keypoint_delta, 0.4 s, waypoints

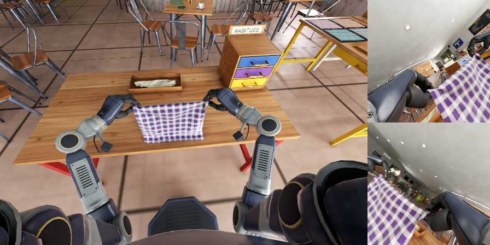R 100 412 403, -57 62 54, -41 -78 47, 0, tips 17 48 121, 22 57 125, 4 53 124, -13 51 122, -28 53 109. L -196 412 376, 45 62 64, -31 79 -53, 0, tips 16 -50 120, 24 -57 126, 5 -53 124, -13 -50 122, -27 -52 110. Base. Head -6 54. Camera 661, 0 81 58, 100 0 0

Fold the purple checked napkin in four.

R497524540502504498502505498t501518490i498485493m501495497r500500500l500500500 L497523538499504498499505499t502482490i496517493m500505498r500500500l500500500
